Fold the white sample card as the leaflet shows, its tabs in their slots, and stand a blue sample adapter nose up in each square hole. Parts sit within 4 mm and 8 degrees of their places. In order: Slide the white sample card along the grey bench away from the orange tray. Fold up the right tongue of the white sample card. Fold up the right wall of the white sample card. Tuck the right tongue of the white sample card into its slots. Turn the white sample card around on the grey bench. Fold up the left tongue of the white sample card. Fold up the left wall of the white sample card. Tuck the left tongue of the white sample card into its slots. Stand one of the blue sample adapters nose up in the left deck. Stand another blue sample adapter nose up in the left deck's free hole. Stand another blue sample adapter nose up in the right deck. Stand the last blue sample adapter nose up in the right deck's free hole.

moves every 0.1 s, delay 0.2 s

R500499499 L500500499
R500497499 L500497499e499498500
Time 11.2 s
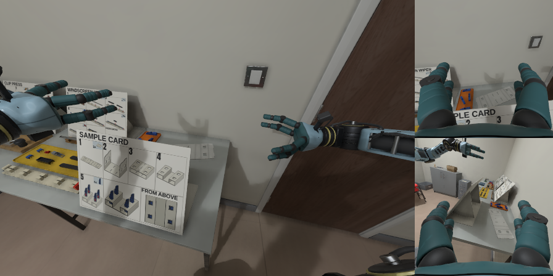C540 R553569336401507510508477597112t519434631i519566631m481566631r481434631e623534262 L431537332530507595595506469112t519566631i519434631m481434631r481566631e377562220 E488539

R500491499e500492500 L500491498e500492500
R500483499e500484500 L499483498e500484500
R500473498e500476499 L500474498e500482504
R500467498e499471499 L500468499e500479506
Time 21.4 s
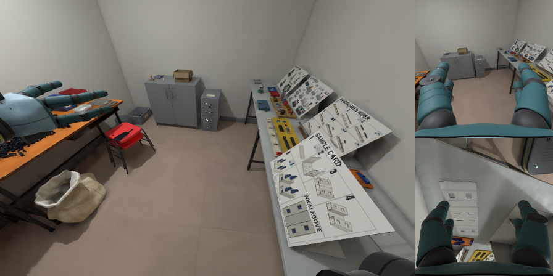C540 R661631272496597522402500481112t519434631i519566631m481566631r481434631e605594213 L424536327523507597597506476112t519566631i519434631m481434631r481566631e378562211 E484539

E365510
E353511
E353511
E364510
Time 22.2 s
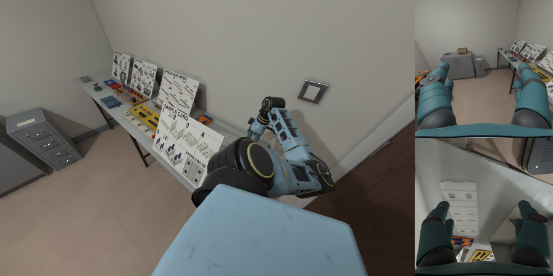C544 R546630387479597507467500406112t519434631i519566631m481566631r481434631e570593309 L381535209427507568569506572112t519566631i519434631m481434631r481566631e458561112 E424544

hold
hold
hold
hold
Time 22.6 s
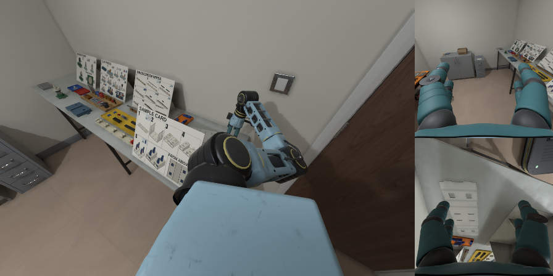C544 R535630390478597506474500403112t519434631i519566631m481566631r481434631e564593314 L383535201423507563563506577112t519566631i519434631m481434631r481566631e467560109 E420544

hold
R496509511t500508500i500492500m500492500r500508500 L508500506500505500500
R493519523500501500500t500512500i500488500m500488500r500512500 L515500512500511500500
R489527532500502500500t500512500i500488500m500488500r500512500 L521500517500515500500
R488530536t500511500i500489500m500489500r500511500 L524500520500517500500
R488530538501502500500t500511500i500489500m500489500r500511500 L524499520500517500500
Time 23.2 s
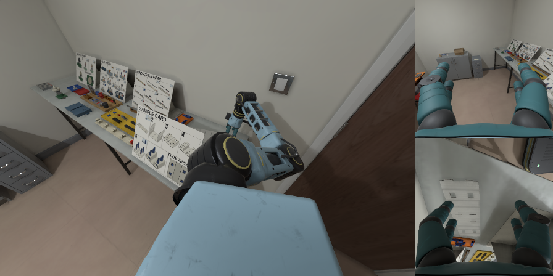C544 R533634395478597505473499404095t519445631i519556631m481556631r481444632e562593319 L387535204428507569570506571112t519566631i519434631m481434631r481566631e469558108 E420544

R488530538501502499500t500511500i500489500m500489500r500511500 L525499520500518500500
R488530538502503499500t500511500i500489500m500489500r500511500 L524499519500518500500
R488529536t500511500i500489500m500489500r500511500 L524499518501518500500
R491521526t500511500i500489500m500489500r500511500 L518499514501513500500
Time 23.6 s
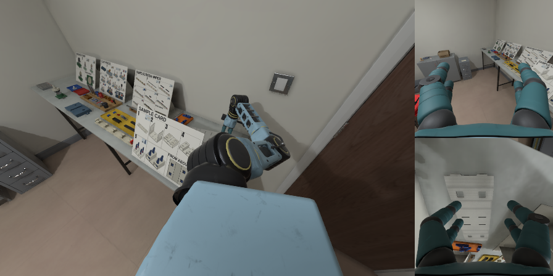C544 R529645408478597506471499404067t519459631i519543631m481543632r481457632e555593328 L396535211444508582583506556112t519566631i519434631m481434631r481566631e469558108 E420544

Rt500510500i500489500m500489500r500511500
R499504506t500505500i500495500m500496500r500504500 L505500503500504500500
Rt500503500i500495500m500495500r500505500
Rt500503499i500496499m500495499r500505499
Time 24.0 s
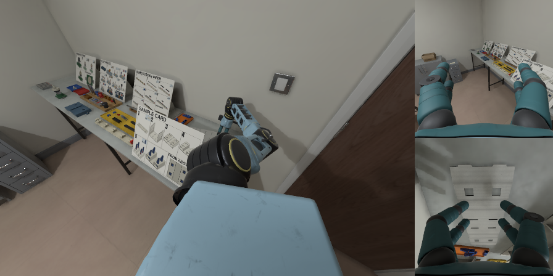C545 R527650413479597507470500405047t519469631i519533632m481533632r481467632e550592334 L399535214452507587587506548112t519566631i519434631m481434631r481566631e467561109 E420544

Rt500508498i500489498m500488498r500512498
R500502499t500501500i500498500m500498500r500502500
R500512499t500498500m500501500r500499500
R500523499t500496501
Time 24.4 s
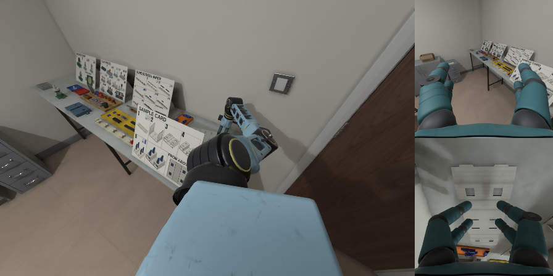C544 R527650413479597507470500405037t519474631i519527631m481526631r481474631e550592334 L399535214452507587588506547112t519566631i519434631m481434631r481566631e466562109 E420544

R500526500i500502500
R500523500
R501516500
R501511499
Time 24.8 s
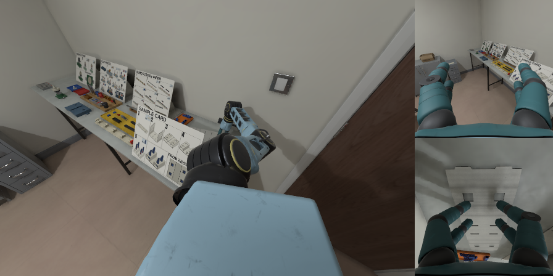C544 R527657413479597507470500405043t519470631i519529631m481529631r481471631e548594334 L399535214452507587588506547112t519566631i519434631m481434631r481566631e466562109 E420544

hold
R501503498
R507501492500502500500
R514501486500504500500e511507484
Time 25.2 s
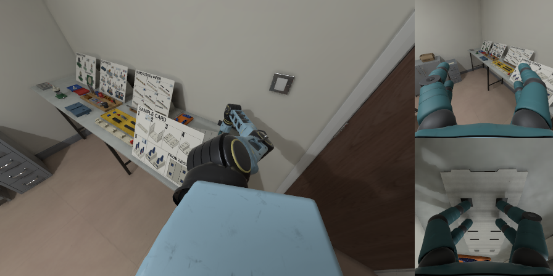C544 R527659414479597507470500405042t519470631i519529631m481530631r481470631e547594335 L399535214452507587588506548112t519566631i519434631m481434631r481566631e466562109 E420544

R521501478500505500500
R526501473500506500500i500502501
R531502468500507500500
R534502465500508501500
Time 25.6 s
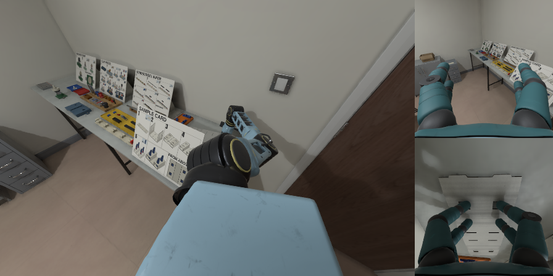C544 R532659408479597508466501406042t519470631i519528631m481530631r481470631e552596328 L399535214452507587588506548112t519566631i519434631m481434631r481566631e466562109 E420544

R536502462500509501500
R537502461500510500500i500503501
R537502461500510500500e517505457
R537502462499509500500i500504501
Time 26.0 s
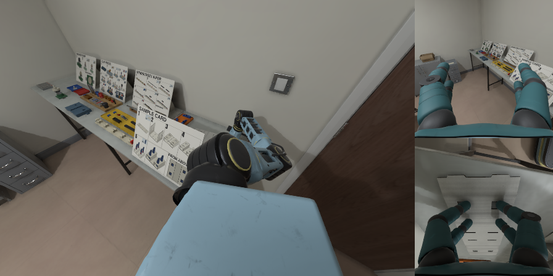C544 R544659396480597511456501410041t518470631i519528631m481530631r481470631e559598317 L399535214452507587588506548112t519566631i519434631m481434631r481566631e466562109 E420544

R535502464499508500500
R532502466500508500500i500504501
R528501470500507500500e504505468
R524500475500506500500e498509473
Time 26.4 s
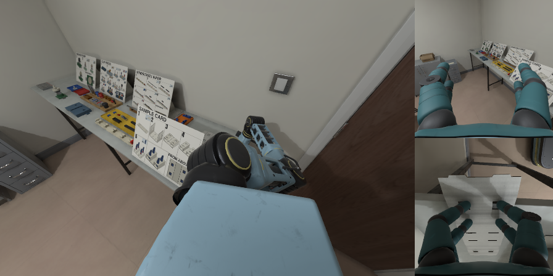C544 R554660385481597512448500415044t519471631i519531632m481530631r481470631e563599304 L399535214452507587588506548112t519566631i519434631m481434631r481566631e466562109 E420544

R516499483500504500500e496509483
R508496491i500500499
R503486496i500499499
R502475498499503501500i500498499
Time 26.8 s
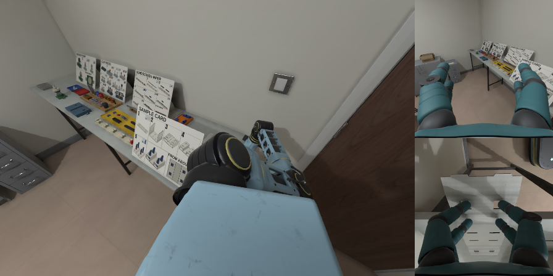C544 R559659380481597513444501417045t519471631i519532632m481530631r481470631e563601297 L399535214452507587588506548112t519566631i519434631m481434631r481566631e466562109 E420544

R507475495497517505500
R514481490496533510500
R519487486494546514500
R522490485492552516500e493510484
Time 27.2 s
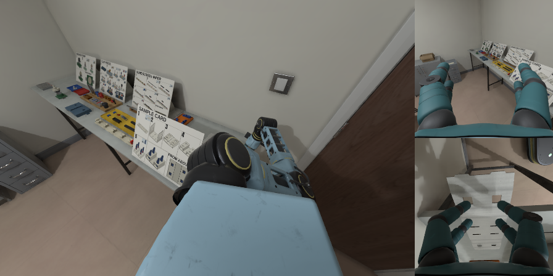C544 R561653379479597514433497426043t519470631i519530631m481530631r481470631e564600295 L399535214452507587588506548112t519566631i519434631m481434631r481566631e466562109 E420544

R523491484490554518500
R524492484489554519500
R524492484488554520500
R524491484487554520500
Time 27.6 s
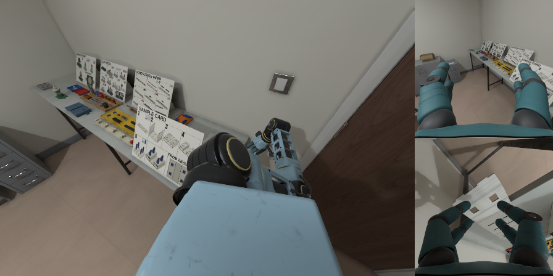C544 R568649374470593520405474481043t519470631i519530631m481530631r481470631e562602291 L399535214452507587588506548112t519566631i519434631m481434631r481566631e466562109 E420544

R524491484485553521500
R522491485485549521500
R517493488489536515500
R510496493493521509500
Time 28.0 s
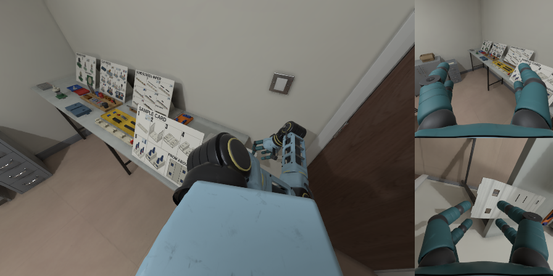C544 R575646369462589525419455538043t519470631i519530631m481530631r481470631e561603288 L399535214452507587588506548112t519566631i519434631m481434631r481566631e466562109 E420544

hold
R501499499499503501500
hold
hold
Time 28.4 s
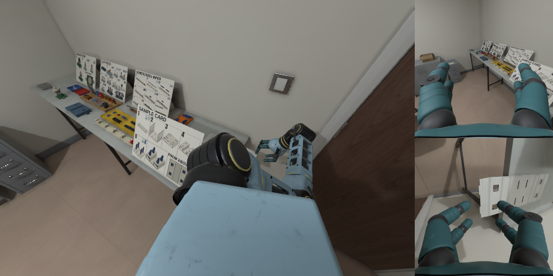C544 R577645368461588526427453549043t519470631i519530631m481530631r481470631e561603287 L399535214452507587588506548112t519566631i519434631m481434631r481566631e466562109 E420544

R504524499508499511500t500505500i500495500m500495500r500505500
R507547499514498522500
R504557500518498527500
R498551503517500525500t500503499i500496499m500496499r500505499
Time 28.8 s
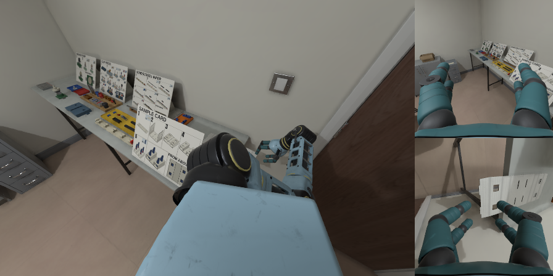C544 R578650368453583531431444546037t519474631i519527631m481527631r481473631e560604289 L399535214452507588588506547112t519566631i519434631m481434631r481566631e466562110 E420544

R489534507512501516500t500508498i500488497m500488497r500512497
R482519511t500501500i500499500m500499500r500501500
R478508513t500498501r500498501
R478502513t500496501e489510501
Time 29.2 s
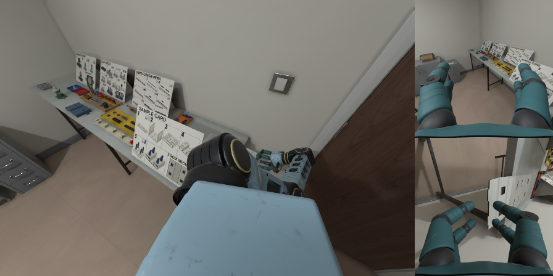C544 R575663370436565542446424535025t519479630i519520630m481520630r481480630e557607296 L399535214452507588588506547112t519566631i519434631m481434631r481566631e466562109 E420544

R484500510m500503501
hold
hold
hold
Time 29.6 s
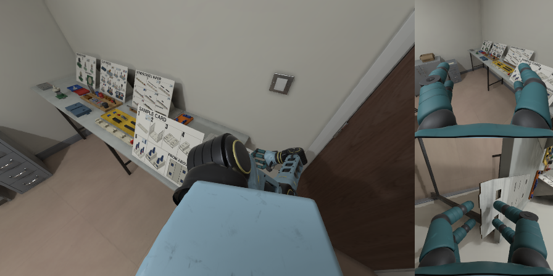C544 R570664373436565542446424535032t519476631i519524631m481524631r481476631e555609296 L399535214452507587588506548112t519566631i519434631m481434631r481566631e466562109 E420544

hold
Rt500505500i500496500m500495500r500505500
hold
Rt500505500m500495500r500505500
Rt500505500i500496500m500495500r500505500
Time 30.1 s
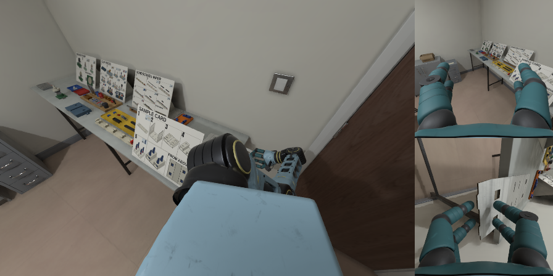C544 R570664373436565542446424535026t519479631i519522631m481521631r481479631e555609296 L399535214452507587588506548112t519566631i519434631m481434631r481566631e466562109 E420544

Rt500505500i500496500m500495500r500505500
Rt500505500m500495500r500505500
Rt500505500i500496500m500495500r500505500
Rt500505500i500496500m500495500r500505500
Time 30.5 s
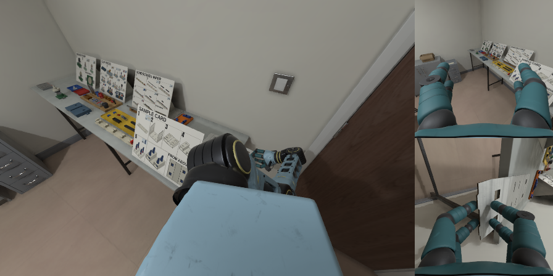C544 R570664373436565542446424535017t519485631i519518631m481516631r481484631e555609296 L399535214452507587588506548112t519566631i519434631m481434631r481566631e466562109 E420544

Rt500505500m500495500r500505500
Rt500505500i500496501m500495500r500505500
R500499500499500499500t500499500i500496501m500500499r500505500
R499495500494500491500t500499500i500496501r500501500
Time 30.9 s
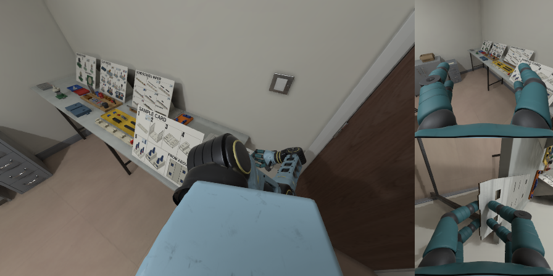C544 R570664373436565542446424535007t519490631i519513631m481512632r481489631e555609296 L399535214452507587588506548112t519566631i519434631m481434631r481566631e466562109 E420544

R498491501487500481500t500502499i500499499m500497499r500502499
R496489501482501473500t500514494i500482491m500479491r500519490
R495489502480501469500t500525486i500467478m500465478r500535476e507495489
R494490502480501468500t500530480i500458466m500457466r500542465
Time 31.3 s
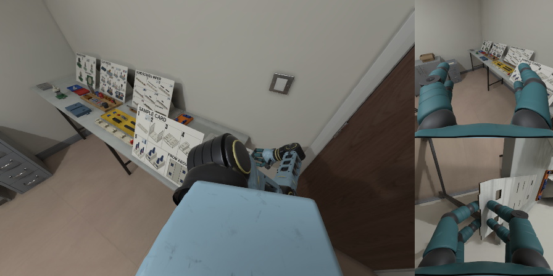C544 R570662373451581532433441545002t519492630i519510630m481510631r481492630e556609292 L399535214452507587588506548112t519566631i519434631m481434631r481566631e466562109 E420544

R494492503479501468500t500526482i500461468r500539467
R493494505479501468500t500525483i500462469r500537468
R492495506478500468500i500462470r500537469
R492496507478500468500
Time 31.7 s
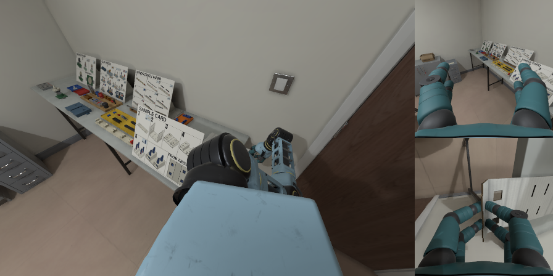C544 R568659374482598512419478555000t519495629i519508629m481508630r481495629e559606292 L399535214452507587588506548112t519566631i519434631m481434631r481566631e466562110 E420544

R492497507478500467500i500463470
R491498507478500467500
R490500507478500467500e498484551
R490501507478500467500
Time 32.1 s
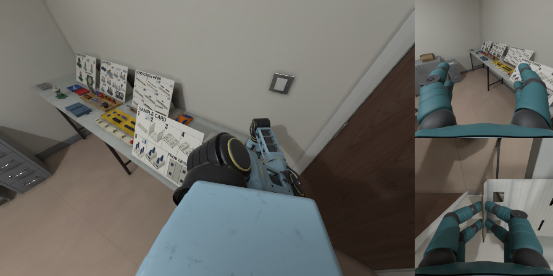C544 R567659375517598489419520555000t519495629i519508629m481507630r481495629e561602303 L399535214452507587588506548112t519566631i519434631m481434631r481566631e466562109 E420544

R492502506479500469500
R495501505485500477500
R497499503492500488500
R501498499504500506500e502504490
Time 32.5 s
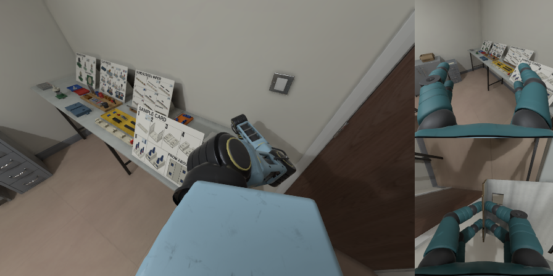C544 R565659376543585471429552548000t519495629i519507629m481507630r481495630e557598318 L399535214452507587588506547112t519566631i519434631m481434631r481566631e466562109 E420544

R505497495514500521500
R509497493521500531500
R511497492524500535500
R512498493525500537500
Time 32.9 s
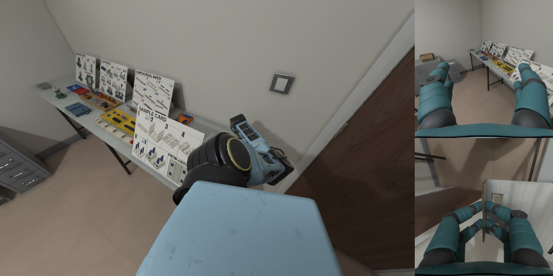C544 R565659375531593479423538552000t519495629i519507629m481507630r481495630e560600312 L399535214452507587588506548112t519566631i519434631m481434631r481566631e466562109 E420544

R512499493526500538500
R512501494527500538500
R511502494526501536500
R508502496520501526500
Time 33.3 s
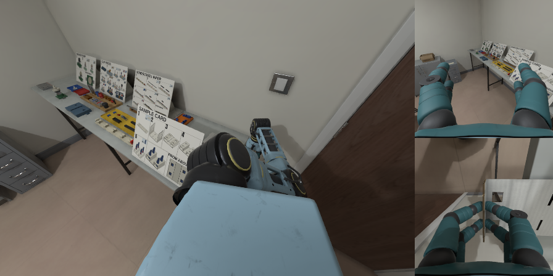C544 R567659374491600504417490555000t519495629i519507629m481507630r481495630e561603296 L399535214452507587588506548112t519566631i519434631m481434631r481566631e466562109 E420544

R505501498512501515500
Rt500524485i500464472m500461467r500537468
hold
hold
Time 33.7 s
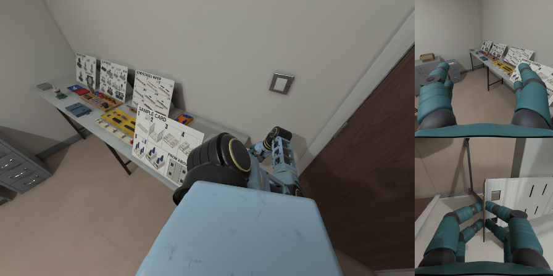C544 R569659374470593521423463552000t519495629i519507629m481507630r481495630e559605291 L399535214452507587588506548112t519566631i519434631m481434631r481566631e466562110 E420544

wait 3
Rt500513493i500480488m500477486r500522486
Rt500499500i500499500m500501500r500501500
Rt500498500i500502500m500502500r500498500
Rt500496500i500504500m500504500r500496500
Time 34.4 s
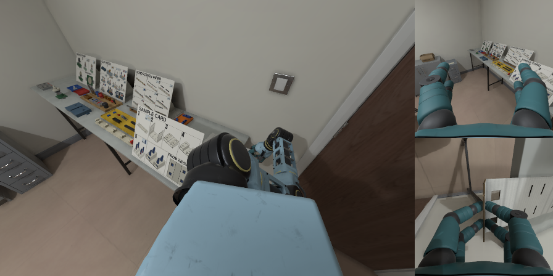C544 R569659374469593521423462552000t519494629i519508629m481508630r481494630e559606290 L399535214452507587588506548112t519566631i519434631m481434631r481566631e466562109 E420544

Rt500489500i500511500m500510500r500488500
Rt500482501i500518501m500516500r500481500
Rt500486502i500513502m500513501r500485501
Ri500507501m500508501r500492500
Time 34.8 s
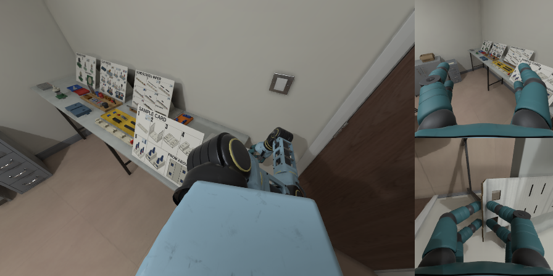C544 R569659374469593521423462552017t519484630i519517630m481516630r481484630e559606290 L399535214452507587588506548112t519566631i519434631m481434631r481566631e466562109 E420544

hold
hold
R502501498503500505500
R506504496509500513500r500500501
R506508495515500523500e490510500
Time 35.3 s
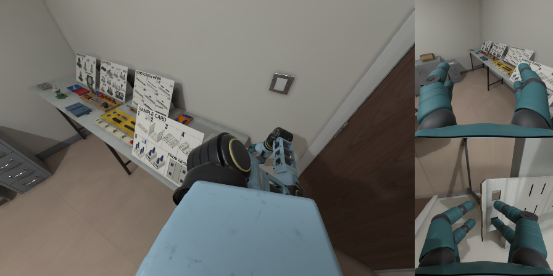C544 R569659374468592522424461552032t519476631i519524631m481524631r481476630e559606290 L399535214452507587588506548112t519566631i519434631m481434631r481566631e466562109 E420544

R503512497521500531500
R496513502523500534500
R489513508523500532500
R483509512519500526500
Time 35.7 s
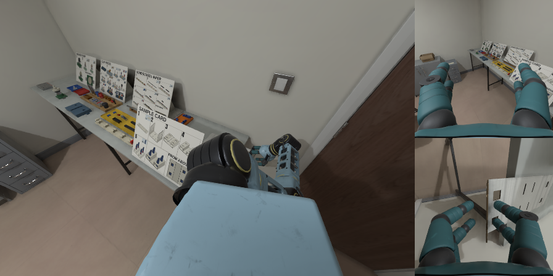C544 R569662373444574537439433542032t519476631i519524631m481524631r481476631e556609292 L399535214452507588588506547112t519566631i519434631m481434631r481566631e466562110 E420544

R477504516513501518500
R475500517507501510500
R474498517
R480498513501500502500
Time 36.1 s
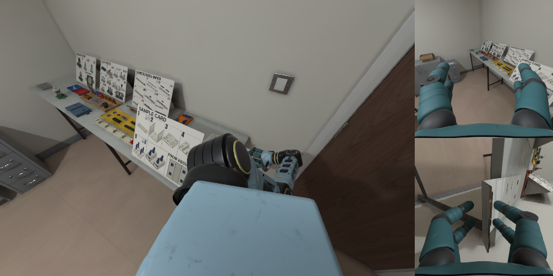C544 R563663377429552548457414529032t519476631i519524631m481524631r481476631e553611298 L399535214452507588588506547112t519566631i519434631m481434631r481566631e466562109 E420544

R487498508
R494499504
hold
hold
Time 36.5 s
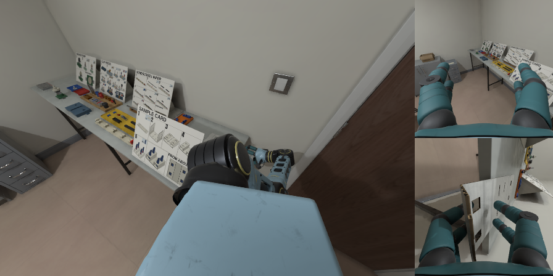C544 R558663381428550548459413528032t519476631i519524631m481524631r481476631e551612298 L399535214452507587588506548112t519566631i519434631m481434631r481566631e466562109 E420544

hold
Rt500505500i500495500m500495500r500506500
hold
Rt500505500m500495500r500506500
Rt500505500i500495500m500495500r500506500
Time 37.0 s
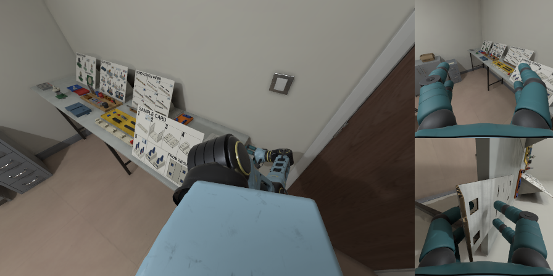C544 R558663381428550548459413528026t519479631i519521631m481521631r481480632e551612298 L399535214452507587588506548112t519566631i519434631m481434631r481566631e466562109 E420544

Rt500505500i500495500m500495500r500506500
Rt500505500m500495500r500506500
Rt500505500i500495500m500495500r500506500
Rt500505500i500495500m500495500r500506500
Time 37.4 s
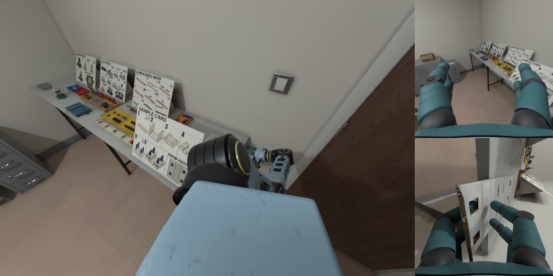C544 R558663381428550548459413528017t519484631i519517631m481517631r481485632e551612298 L399535214452507587588506548112t519566631i519434631m481434631r481566631e466562109 E420544

Rt500505500m500495500r500506500
Rt500505500i500495500m500495500r500506499
Rt500505500i500495500m500495500r500505499
Rt500505500m500499500r500501499
